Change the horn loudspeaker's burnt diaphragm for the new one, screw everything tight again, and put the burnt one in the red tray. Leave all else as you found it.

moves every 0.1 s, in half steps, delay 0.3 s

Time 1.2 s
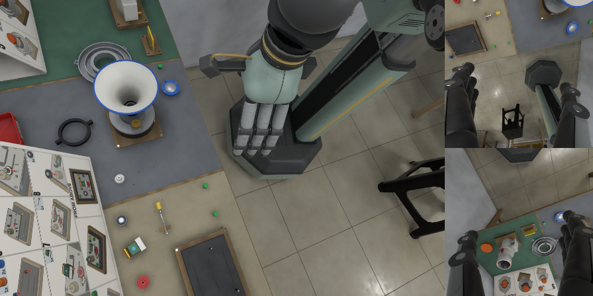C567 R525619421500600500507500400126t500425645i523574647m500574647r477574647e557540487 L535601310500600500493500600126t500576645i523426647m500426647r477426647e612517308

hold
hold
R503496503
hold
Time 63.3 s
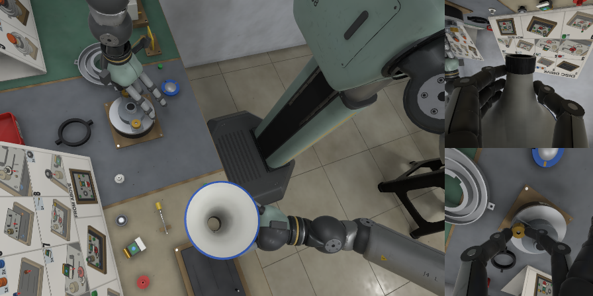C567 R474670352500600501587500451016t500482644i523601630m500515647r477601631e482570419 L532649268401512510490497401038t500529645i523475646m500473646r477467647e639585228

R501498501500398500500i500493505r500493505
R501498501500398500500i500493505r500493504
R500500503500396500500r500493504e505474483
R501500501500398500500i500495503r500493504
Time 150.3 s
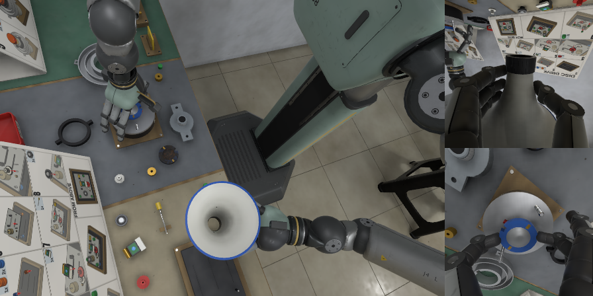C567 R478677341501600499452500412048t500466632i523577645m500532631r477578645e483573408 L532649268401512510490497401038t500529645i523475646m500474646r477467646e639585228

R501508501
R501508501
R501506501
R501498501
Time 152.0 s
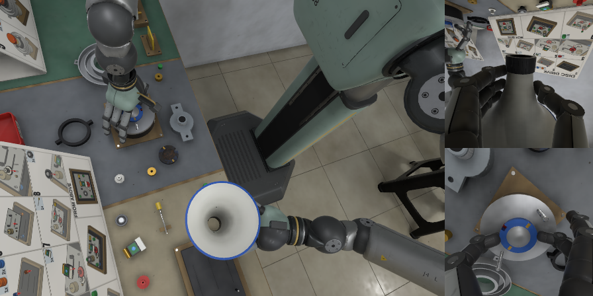C567 R479680341503600497454499411051t500465633i523577645m500533633r477578645e482575410 L532649268401512510490497401038t500529645i523475646m500474646r477467646e639585228

R501444501i500507497r500507497
R501452501503500503500t500499500i500515492r500515492e505458489
R500474503i500515492m500501500r500516490e505466489
R500490503501500501500i500513491r500513491e503488491
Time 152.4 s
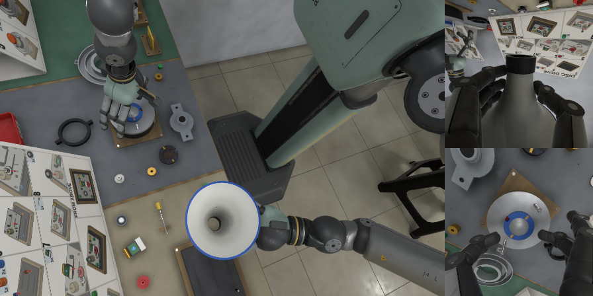C567 R478671342502600498453499412055t500463635i523578644m500536636r477579644e483571411 L531649268401512510490497401038t500529645i523475646m500474646r477467646e639585228

Ri500510492r500510492
Ri500508494r500507494
Rr500505496
Rt500495504m500505504
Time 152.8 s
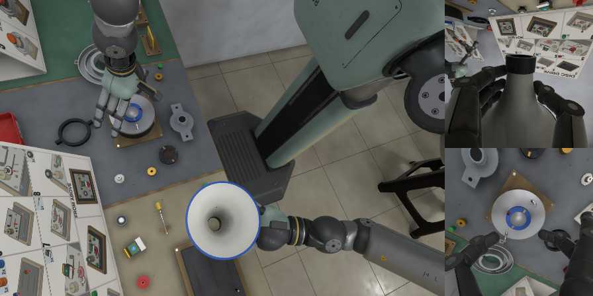C567 R478665341500600500453500412057t500462636i523594636m500536637r477595635e483565410 L532649268401512510490497401038t500529645i523475646m500474646r477467646e639585228

Rt500483509i500501499m500517509
Rt500472510m500529510
Rt500471506m500526506
Rt500480503m500520501
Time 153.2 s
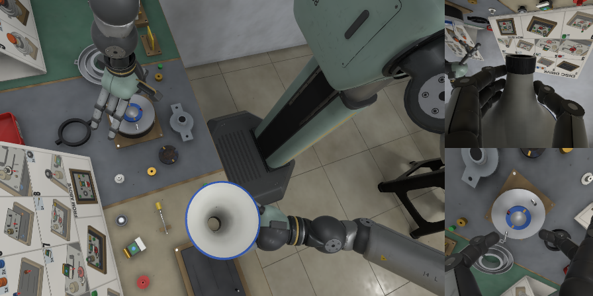C567 R478665341500600500453500412059t500461636i523602630m500538638r477602629e483565410 L531649268401512510490497401038t500529645i523475646m500474646r477467646e639585228

hold
Rt500494499
hold
R504498501500496500500t500499499m500498500
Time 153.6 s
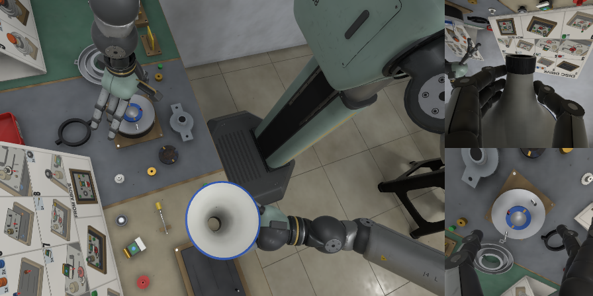C567 R478665341500600500453500412122t500430646i523603629m500570647r477602629e483565409 L532649268401512510490497401038t500529645i523475646m500474646r477467646e639585228

R514498502500476500500t500504499m500494500
R526500502500450500500t500507500m500491500
R535498501500426500500t500510500m500490500
R544498500500410500500t500510500m500490500e505476489
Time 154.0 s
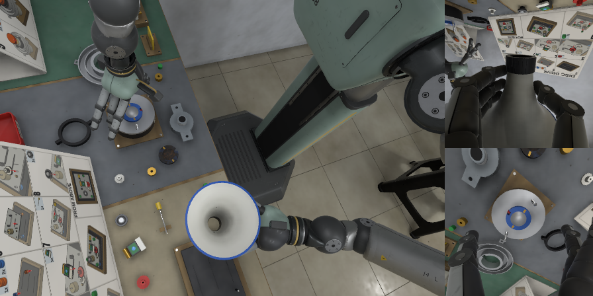C567 R479665341500600500454500411126t500426645i523603629m500573647r477602629e483565409 L532649268401512510490497401038t500529645i523475646m500474646r477467646e639585228

R547498500500406500500t500509500m500490500e505476489
R547498500500404500500t500507500m500489500e507476484
R548498502500404500500t500506499m500489500e507478484
R548498502500404500500t500506499m500489500e508478483
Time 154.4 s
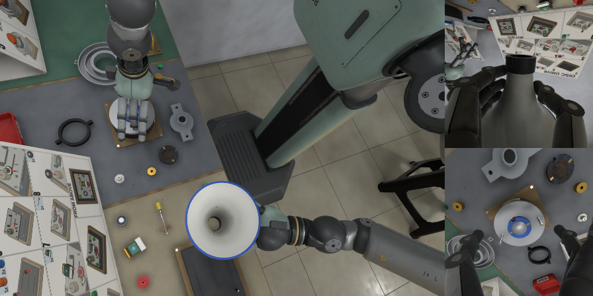C567 R486665341500600500504500400108t500436646i523603629m500561647r477602629e484561408 L532649268401512510490497401038t500529645i523475646m500474646r477467646e639585228

R548498502499404499500t500507499m500489500e509480481
R548498502500404500500t500508500m500488500e509480479
R548500502500406500500t500509500m500488500e509482476
R550500500500404500500t500509500m500488500e512480473
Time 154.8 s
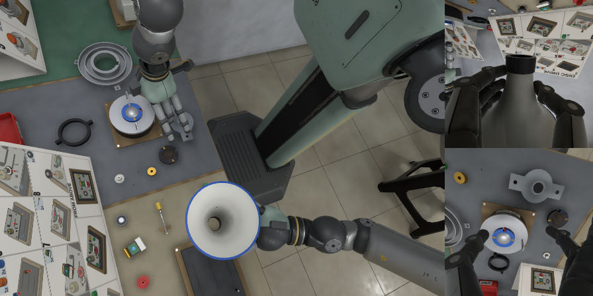C567 R496665341500600500568500427087t500443645i523603629m500548647r477602629e486557405 L532649268401512510490497401038t500529645i523475646m500474646r477467646e639585228

R547508503500406500500t500509500m500495500e511486474
R542518502500412500500t500509500m500495500e509496470
R528526502500442500500t500509500
R514532502501474499500t500510500m500497500
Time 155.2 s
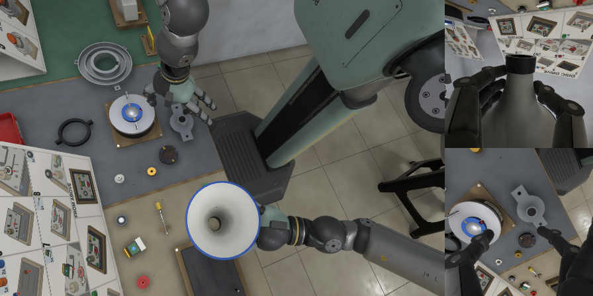C567 R506665341500600500600500490065t500452645i523603629m500535647r477602629e488552400 L532649268401512510490497401038t500529645i523475646m500474646r477467646e639585228

R504522501500492500500t500507500m500499500
Rt500503499i500499501m500493498r500499501
Rt500501500i500500501m500499500r500501500
Rt500504500
